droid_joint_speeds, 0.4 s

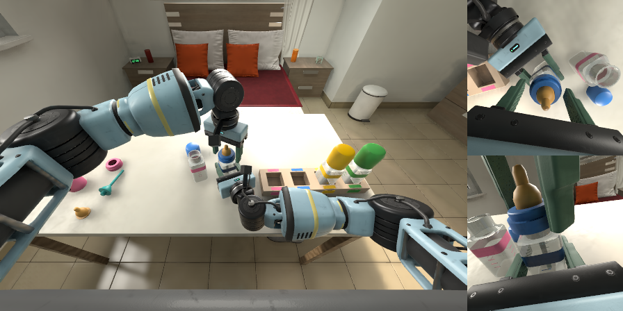R joints 83 22 -94 104 -30 -64 -86, 560 28 53, 91 37 -17, 37 -93 0, 51. L joints 113 12 -83 80 84 -95 -141, 545 22 122, 0 0 -100, 46 89 0, 70. Torso joints 386. Base. Head 0 49. Camera 200 0 506, 66 0 -75, 0 -100 0

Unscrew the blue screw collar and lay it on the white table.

[0.00, 0.00, 0.00, 0.00, 0.00, 0.00, 0.00, 0.63, -0.01, 0.00, 0.00, 0.00, -0.01, 0.01, 0.00, 0.60, 0.000, 0.000, 0.000, 0.000, 0.00, 0.00]
